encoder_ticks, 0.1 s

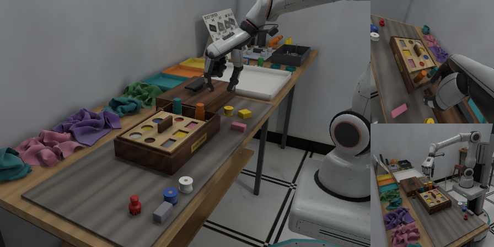R joints 30 -12 119 21 70 -99, 488 -95 161, 3 1 -100, 85 53 3, 24, tips 21 35 177, 22 98 178, 9 62 106, -14 57 93, -31 56 84. Torso joints 355. Camera 150 904 536, 38 -81 -44, -90 -43 1
2394,1912,3399,2283,2843,926,24,21,35,177,22,98,178,9,62,106,-14,57,93,-31,56,84,355

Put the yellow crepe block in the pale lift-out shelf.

2471,1966,3347,2230,2978,751,25,22,33,177,21,99,178,8,62,106,-14,57,93,-31,56,84,355
